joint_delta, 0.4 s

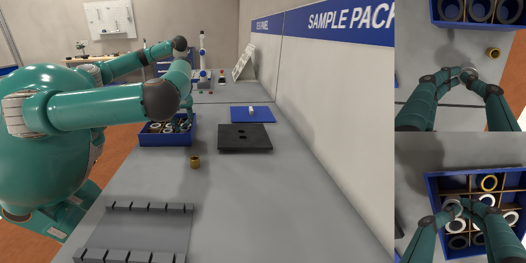R joints 114 46 -70 100 101 -91 -85, 459 -17 903, -9 7 -99, -96 25 10, 0, tips 0 -7 145, 12 7 146, -12 8 146. L joints 108 73 -59 103 -80 102 -137, 503 223 962, 0 0 -100, -97 26 0, 0, tips 0 8 144, 12 -7 146, -12 -7 146. Torso joints 381. Base. Camera 412 -782 1247, 13 89 -43, 98 -17 -5

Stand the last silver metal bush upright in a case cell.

R499479492464512483482500t500524486i500481491m500480489 L500500500500500500500501t500478488i500518491m500518491 B500500500
